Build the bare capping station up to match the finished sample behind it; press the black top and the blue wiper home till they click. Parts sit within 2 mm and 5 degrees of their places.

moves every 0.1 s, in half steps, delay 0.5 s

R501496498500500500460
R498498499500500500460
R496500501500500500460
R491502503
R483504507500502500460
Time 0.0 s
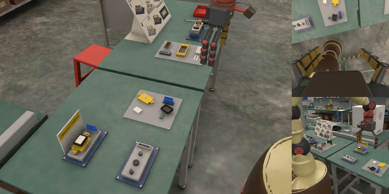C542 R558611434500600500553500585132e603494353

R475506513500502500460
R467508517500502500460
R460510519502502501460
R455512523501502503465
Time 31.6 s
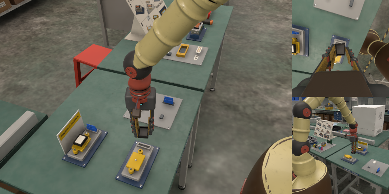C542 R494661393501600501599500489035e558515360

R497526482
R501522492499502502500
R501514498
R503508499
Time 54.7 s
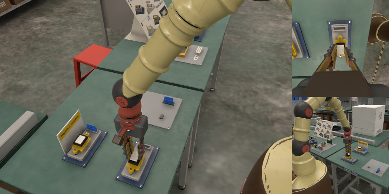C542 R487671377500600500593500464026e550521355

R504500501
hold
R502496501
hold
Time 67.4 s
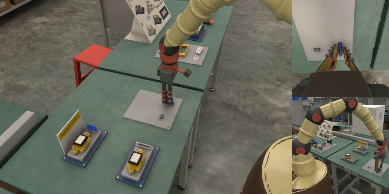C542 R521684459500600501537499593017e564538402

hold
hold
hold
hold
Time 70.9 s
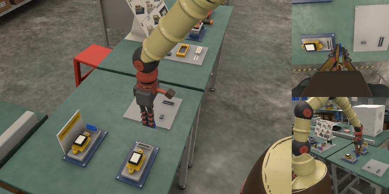C542 R499666406500600501537499593007e559519368

R499520491
R501512496
R503506499499498502500
hold
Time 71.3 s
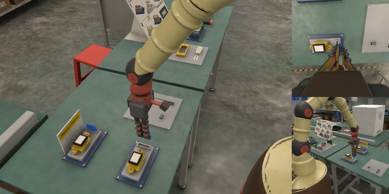C542 R494669397500600501537499593007e555520364

R504498501
hold
hold
hold
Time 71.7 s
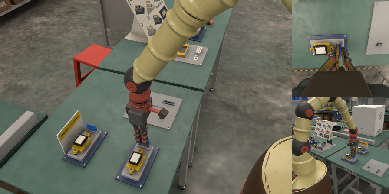C542 R493674394500600501537499593007e552523364

hold
hold
hold
hold
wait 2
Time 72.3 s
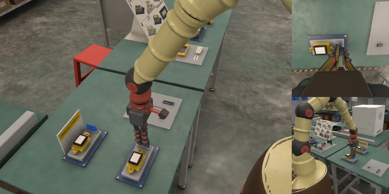C542 R493674394500600500536500593007e552523365

hold
hold
R503498503
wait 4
R504498499500502500500
R503500499
R503502499
R502504501
R502506501
R502504501
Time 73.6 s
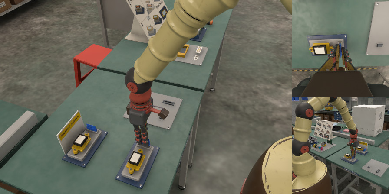C542 R493675394500600500536500593007e552523365

R502504501
R502502501
R503502499
R504504499
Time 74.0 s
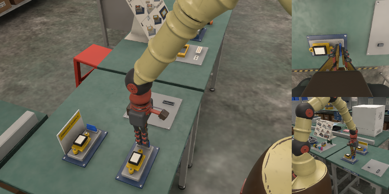C542 R494676394500600500537500593007e552524365

R504504499
R504504499
R504502499
R504502499
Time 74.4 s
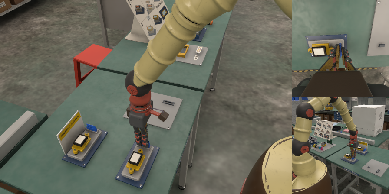C542 R493677394500600500537500593007e551525365

R504502499
R504502499
R504502499
R504502499
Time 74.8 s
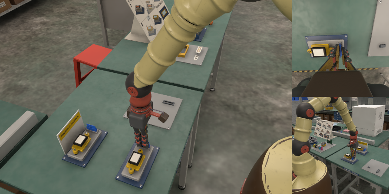C542 R493678394500600501537500593007e550525366

R504502499
R504504499
hold
hold
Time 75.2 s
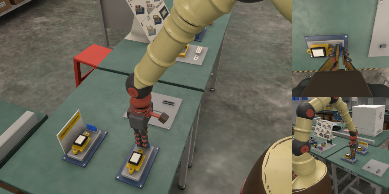C542 R493679394500600501537500593007e550526366

hold
hold
hold
hold
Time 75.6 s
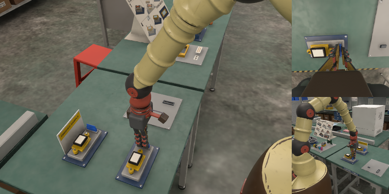C542 R493679394500600500537500593007e550526366

hold
R504502499
R504500499
R504498499
R504496499
hold
R504494499
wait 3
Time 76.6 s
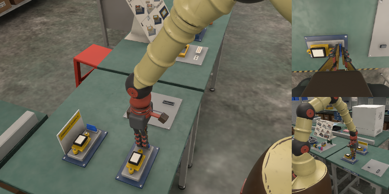C542 R493679394500600501537500593007e550526366

hold
hold
hold
hold
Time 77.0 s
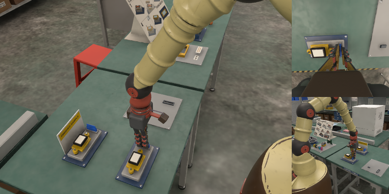C542 R493679394500600501537500593007e550526366

R504494499500500500515
R503494499500500500509
hold
R502498501
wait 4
R504492501
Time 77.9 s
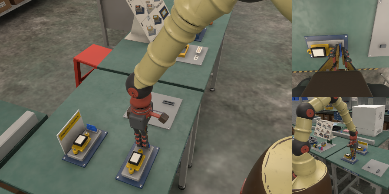C542 R493679394499600501537499593007e550525365

R504488501
R504480501
R504476501
R501470503
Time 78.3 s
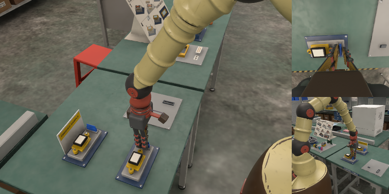C542 R493679394500600501537499593016e550526366

R499468502
R500466500
R503468499
R504474499
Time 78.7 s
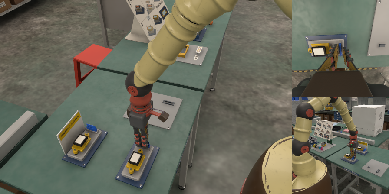C542 R494677394500600501537499593016e551525365

R504480499
R504488499
hold
hold
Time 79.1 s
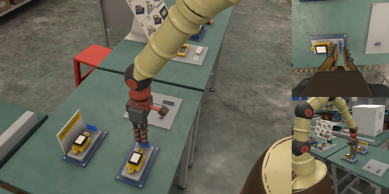C542 R493671394500600501537499593016e554521364

hold
R504492501500500500540
R504484501500500500540
R506470502500500500540
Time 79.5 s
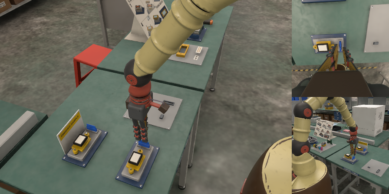C542 R494668394500600501537499593016e556519363

R507458504500500500540
R513446506500500500540
R518438510500500500540
R527432515500500500540
R537432521498500499540
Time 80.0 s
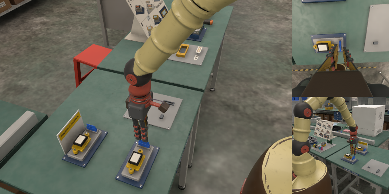C542 R494667394500600501537499593016e556519363

R548436526498500499540
R556442529500500500540
R561450533501500498540
R563456533501500498540
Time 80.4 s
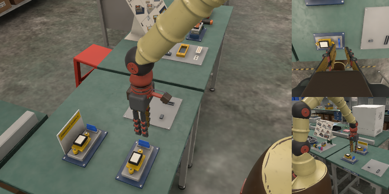C542 R496657395500600501537499593037e562513360

R560466534501500498540
R556474533500500500540
R550482527501500498532
R542486520501500498500
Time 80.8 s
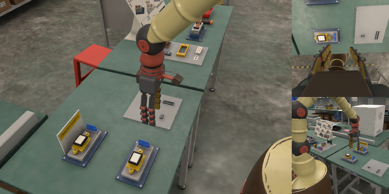C542 R505644400499600500537500593073e573506358

R529492514
R518494508
R511496504
hold
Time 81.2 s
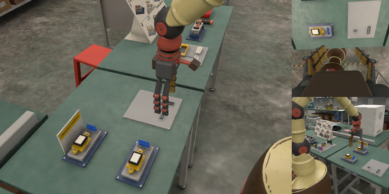C542 R515637406499600501537500593104e583502357

hold
hold
R499498497500500500460
R495500496500500500460
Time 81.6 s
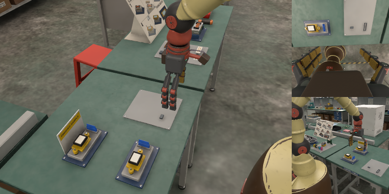C542 R523635410500600500537500593132e586501357

R489500494500500500460
R486502491
R479504487
R473508485
R470510484
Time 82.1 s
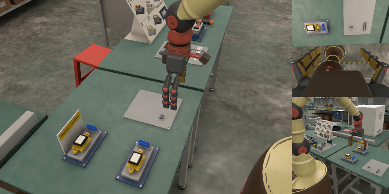C542 R523635410500600501537499593132e586501357

R466514481
R465518478499500502460
R463522477499500502460
R463528477499500502460
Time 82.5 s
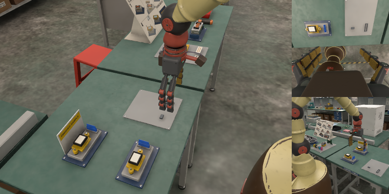C542 R520636408500600501537499593132e584501357

R461534477499500502460
R463538479499500502460
R464540480500500500460
R470544482500500500460
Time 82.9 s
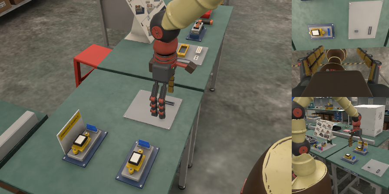C542 R512640405500600501537499593112e579504358

R472544482499500502460
R478544484499500502460
R482542486
R487544489
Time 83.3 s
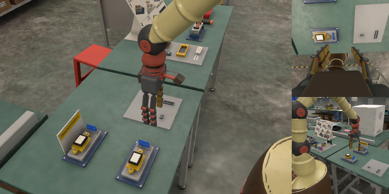C542 R504647400500600500537499593075e571508360

R489542494
R493538496
R494532498
R499524497
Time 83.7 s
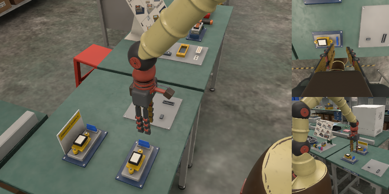C542 R498656397501600500537499593043e562513361

R501518498
R503512499
R502506501
hold
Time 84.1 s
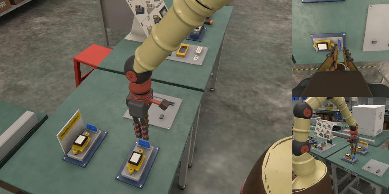C542 R494666395501600500537499593017e556519363

hold
hold
hold
hold
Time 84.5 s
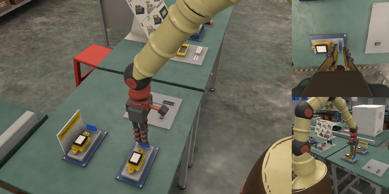C542 R493671394501600500537500593017e554521364

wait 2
R503498499
R503500499
R503504499
R504506501
R504508501
R504508501
R504508501
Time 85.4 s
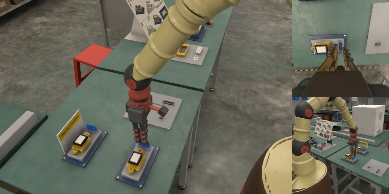C542 R493672394500600500537500593017e553522364

R504508501
R503508499
R503510499
R503510499
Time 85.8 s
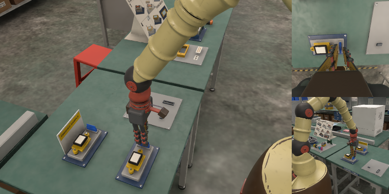C542 R493674394500600500537500593017e553523364

R504508501
R504506501
R504506501
R503504499
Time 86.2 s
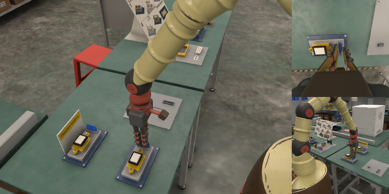C542 R494676394500600500537500593017e552524365

hold
hold
R504498501
hold
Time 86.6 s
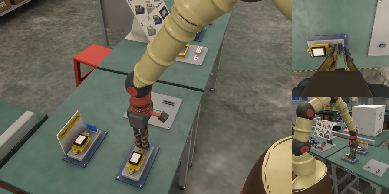C542 R494678394500600500537500593017e550525366

R504498501500500500483
hold
hold
hold
hold
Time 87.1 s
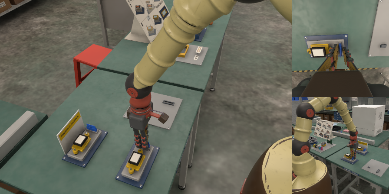C542 R494679394500600500537500593017e550526366

R502496501
hold
hold
hold
hold
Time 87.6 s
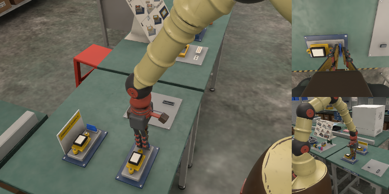C542 R494679394500600500537499593010e550526366

hold
hold
hold
hold
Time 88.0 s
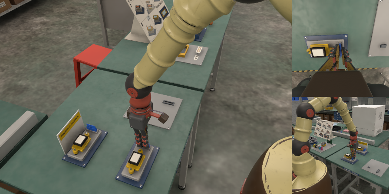C542 R494679394500600500537499593007e550526366

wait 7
R504494501
hold
R504492501
R502492501
R502490501
R502490501
R502488501
R502490501
R502490501
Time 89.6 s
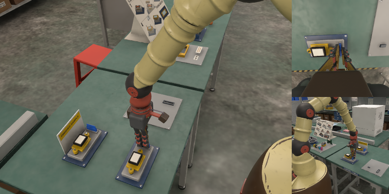C542 R494679394500600500537500593007e550526366

R502492501
R502492501
hold
hold
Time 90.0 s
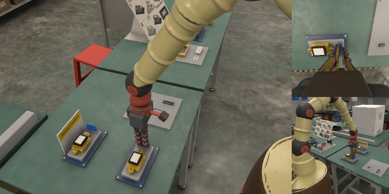C542 R494677394500600500537499593007e551525365

hold
hold
hold
hold
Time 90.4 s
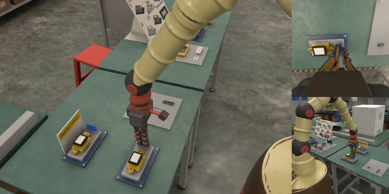C542 R494676394500600500537499593007e551524365

hold
R504498499
R504500499
R502502501
R502502501
R502502501
R503502499
R501502498
R500502500
R502504501499500502500
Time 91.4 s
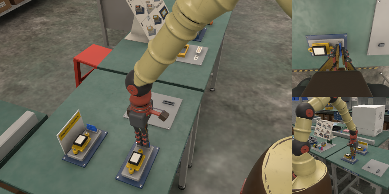C542 R494677394500600500537499593007e551524365

hold
R503502499
hold
R503502499
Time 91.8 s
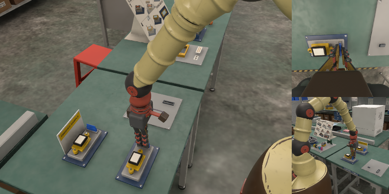C542 R494678394501600501537499593007e551525365

hold
R503502499
R502502501
hold
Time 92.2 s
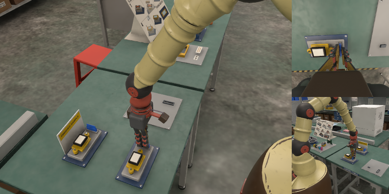C542 R494679394500600501537500593007e550526366

R500502500
hold
hold
hold
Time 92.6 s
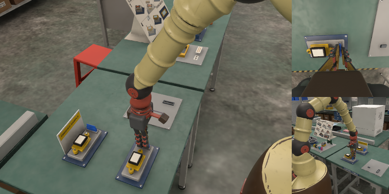C542 R494679394500600501537499593007e550526366

hold
hold
hold
hold
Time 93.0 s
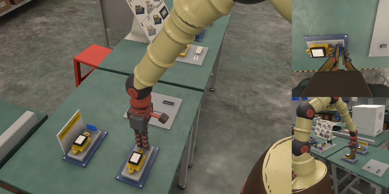C542 R494680394500600501537499593007e550526366

hold
R500500500
R502500501
R502498501
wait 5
R502498501500500500514
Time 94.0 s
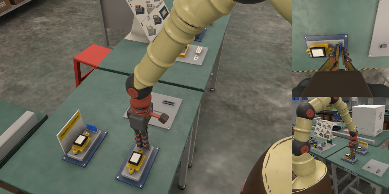C542 R494680394500600500537500593007e550526366

R502498501500500500510
hold
hold
hold
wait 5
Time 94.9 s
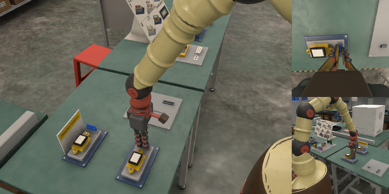C542 R494680394500600500537500593008e550526366

hold
hold
hold
hold
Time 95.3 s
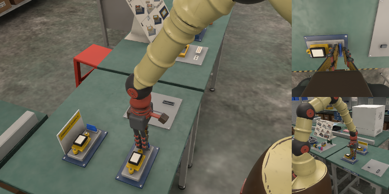C542 R494680394500600500537500593017e550526366

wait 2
R502492501
R502486501
R504478499
R504470499
R504464499
R502460501
R504464501
R501466503
R503474503
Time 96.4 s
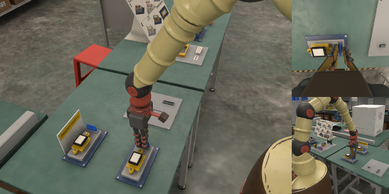C542 R494678394500600500537500593017e551525365

R502482501
hold
R502494501
hold
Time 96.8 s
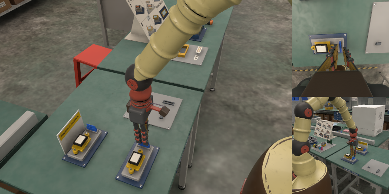C542 R494671394500600501537500593017e554521364

R504496501
hold
hold
R502492501500500500540
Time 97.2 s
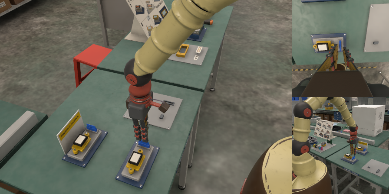C542 R494667394500600500537500593017e556519363

R502484501500500500540
R504472501499500502540
R506462502499500502540
R513452506500500500540
R518444510500500500540
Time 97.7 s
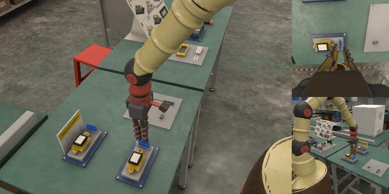C542 R494667394500600500537500593017e556519363

R529442514500500500540
R538444519500500500540
R546450526501500498540
R550456529501500498540
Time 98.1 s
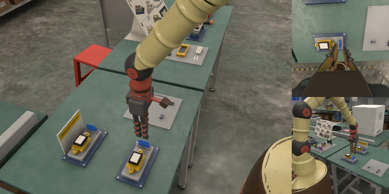C542 R494661394500600500537500593021e559516362

R551466531500500500540
R549474531500500500540
R544480527501500498540
R537484523501500498540
